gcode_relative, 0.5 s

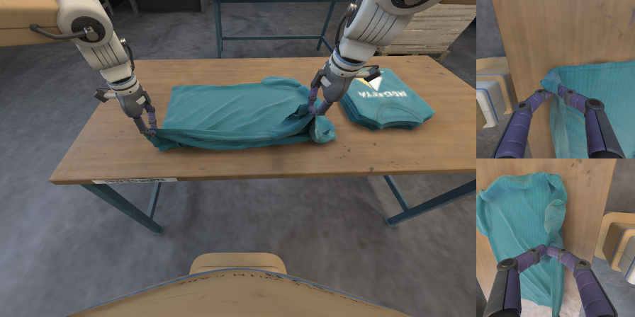R 489 -201 165, 28 1 -96, -96 -2 -28, 0, tips 0 -22 145, 0 -8 142. L 489 256 95, 7 0 -100, 100 3 7, 0, tips 0 10 145, 0 -6 147. Base. Head 0 54. Camera 103 0 480, 58 0 -81, 0 -100 0

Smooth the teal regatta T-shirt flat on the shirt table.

T1 G91 G1 X-47.1 Y-13.9 Z-16.6 A-0.4 B3.1 C0.0 S0.0
T2 G91 G1 X-8.3 Y-1.8 Z-0.8
